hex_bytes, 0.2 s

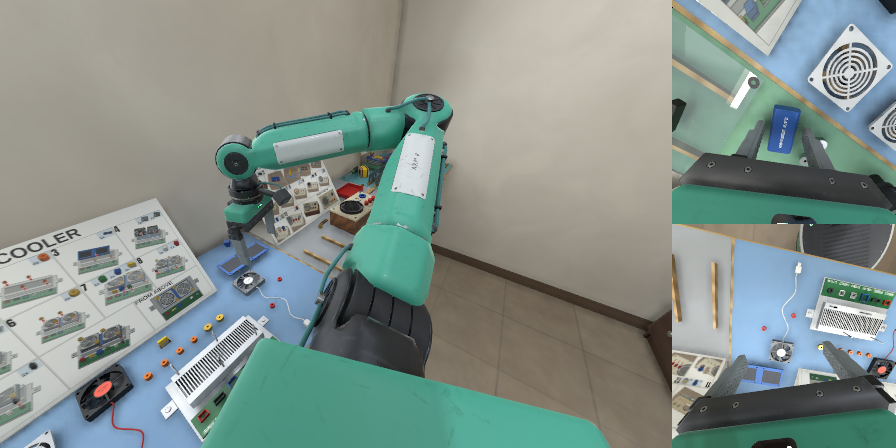R -185 340 424, 0 100 0, -24 0 -97, 110. L -568 516 -1, 0 100 0, 99 0 -16, 55. Base. Head -76 34. Camera 537, 0 56 83, 100 0 0

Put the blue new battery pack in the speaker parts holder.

800800800800800800000800800800800800800C65800800800800800
